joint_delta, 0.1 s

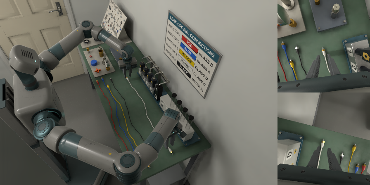R joints 103 54 -109 89 -88 86 -61, 644 -444 65, 0 -13 -99, -100 -10 1, 29. L joints 103 32 -109 94 -84 84 -36, 645 202 61, 1 13 -99, 99 -11 -1, 29. Torso joints 680. Base. Camera 276 -831 1129, 27 59 -76, 91 -42 -1

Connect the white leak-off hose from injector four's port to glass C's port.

R482494497479488483539500 L491494494492493495550500 B500500500
